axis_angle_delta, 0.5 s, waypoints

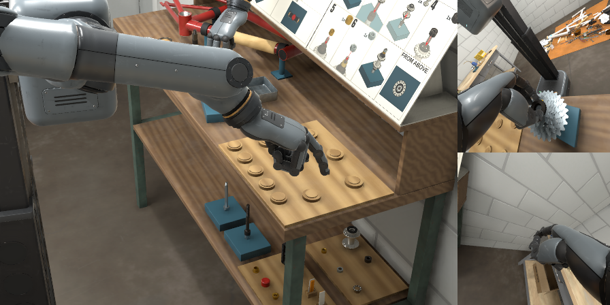R 377 -389 363, 9 -3 -100, 94 -34 9, 0, tips 35 77 95, 30 110 121, 6 40 65, -13 38 60. L 446 427 166, 1 0 -100, 72 70 0, 22, tips 19 -28 123, 25 -66 124, 6 -67 124, -14 -43 56. Base. Camera 53 -1368 1094, 19 81 -56, 97 -22 0

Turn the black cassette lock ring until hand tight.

right position: 0.1 0.1 0.0; rotation: -0.45 0.89 0.07 0.1; thumb: 0.0 0.0 0.0; index: 0.0 -0.1 0.0; middle: 0.0 0.0 0.0; ring: 0.0 0.0 0.0
left position: -0.1 0.0 -0.2; rotation: -0.02 0.88 -0.47 0.5; gripper: 3.4; thumb: -0.2 0.9 0.1; index: 0.1 -0.9 0.1; middle: 0.0 -0.8 0.0; ring: 0.0 0.0 0.6
base: 0.0 0.0 0.0
